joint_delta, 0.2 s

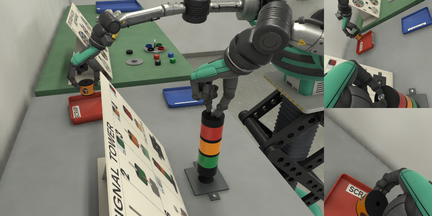R joints 100 7 -101 31 -93 52 -157, 751 -93 109, -1 -1 -100, 99 11 -1, 43, tips 15 17 124, 24 76 125, 6 75 125, -10 43 56, -22 42 51. L joints 135 85 -113 111 118 -72 -35, 434 300 216, 1 1 -100, -50 86 1, 1, tips 15 -35 124, 16 -58 126, 6 -44 65, -10 -41 58, -21 -40 53. Torso joints 245. Base. Camera 614 761 518, -12 -84 -53, -99 15 -1

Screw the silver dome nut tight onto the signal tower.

R504504499508499502504485t501515497i499493499m500493499r500500500l500500500 L511408444385657401193499t500491498i502513496m500500497r500499499l500499498 T499 B500500500
